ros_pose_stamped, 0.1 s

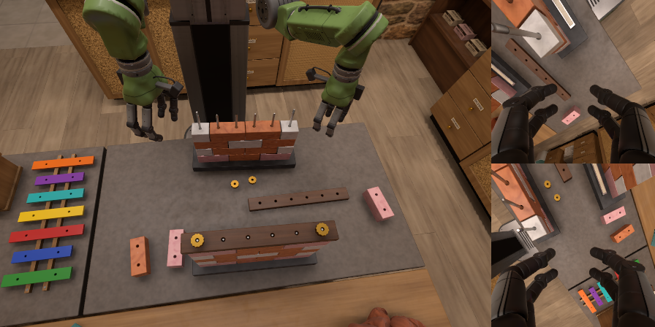R 416 -108 282, 14 3 -99, 91 -41 11, 52, tips 19 -34 147, 18 34 146, -18 34 146, -18 -33 146. L 381 328 221, 13 4 -99, -78 63 -8, 49, tips 18 33 146, 18 -32 146, -18 -32 146, -18 32 146. Base. Camera 801 61 782, -47 5 -88, 6 100 2
right_pose: {position: {x: 0.4164, y: -0.1076, z: 0.2822}, orientation: {x: 0.836, y: 0.544, z: 0.066, w: 0.025}}
right_gripper: {position: 0.0518}
right_thumb: {thumb_x: 0.0185, thumb_y: -0.0340, thumb_z: 0.1466}
right_index: {index_x: 0.0184, index_y: 0.0337, index_z: 0.1463}
right_middle: {middle_x: -0.0184, middle_y: 0.0339, middle_z: 0.1464}
right_ring: {ring_x: -0.0184, ring_y: -0.0333, ring_z: 0.1461}
left_pose: {position: {x: 0.3811, y: 0.3277, z: 0.2207}, orientation: {x: -0.433, y: 0.899, z: -0.010, w: 0.069}}
left_gripper: {position: 0.0488}
left_thumb: {thumb_x: 0.0183, thumb_y: 0.0325, thumb_z: 0.1461}
left_index: {index_x: 0.0184, index_y: -0.0323, index_z: 0.1465}
left_middle: {middle_x: -0.0184, middle_y: -0.0325, middle_z: 0.1463}
left_ring: {ring_x: -0.0184, ring_y: 0.0323, ring_z: 0.1462}
base: {forward: 0.0000, left: 0.0000, turn_left: 0.000}

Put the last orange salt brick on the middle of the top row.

right_pose: {position: {x: 0.4641, y: -0.1207, z: 0.2587}, orientation: {x: 0.872, y: 0.479, z: 0.098, w: 0.035}}
right_gripper: {position: 0.0521}
right_thumb: {thumb_x: 0.0181, thumb_y: -0.0343, thumb_z: 0.1461}
right_index: {index_x: 0.0184, index_y: 0.0340, index_z: 0.1463}
right_middle: {middle_x: -0.0184, middle_y: 0.0338, middle_z: 0.1462}
right_ring: {ring_x: -0.0184, ring_y: -0.0336, ring_z: 0.1461}
left_pose: {position: {x: 0.3822, y: 0.3278, z: 0.2201}, orientation: {x: -0.433, y: 0.899, z: -0.009, w: 0.069}}
left_gripper: {position: 0.0490}
left_thumb: {thumb_x: 0.0183, thumb_y: 0.0326, thumb_z: 0.1461}
left_index: {index_x: 0.0184, index_y: -0.0331, index_z: 0.1465}
left_middle: {middle_x: -0.0184, middle_y: -0.0329, middle_z: 0.1463}
left_ring: {ring_x: -0.0184, ring_y: 0.0317, ring_z: 0.1461}
base: {forward: -0.0001, left: 0.0000, turn_left: 0.000}
